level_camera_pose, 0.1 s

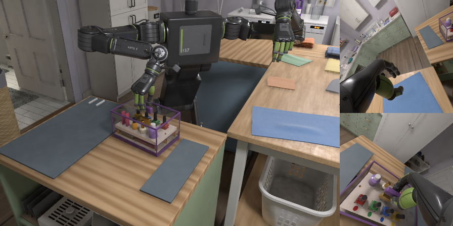R -96 545 984, -3 100 -1, -61 -3 -79, 10, tips 15 33 124, 24 58 125, 6 58 125, -10 43 56, -22 42 51. L 447 373 1125, 0 100 -1, 17 1 99, 32, tips 15 -23 124, 24 -70 125, 7 -70 125, -10 -41 66, -21 -39 60. Base. Camera 698, 0 50 87, 100 -1 0
R476636496497600499439497421010t500500500i500500500m500500500r500500500l500500500 L612593531500600499517501599032t500500500i500500500m500500500r500500500l500500500 B500500500

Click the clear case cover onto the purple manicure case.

R476637496497600499439497421000t505532486i497483493m500485492l501499501 Li500501500m500501500
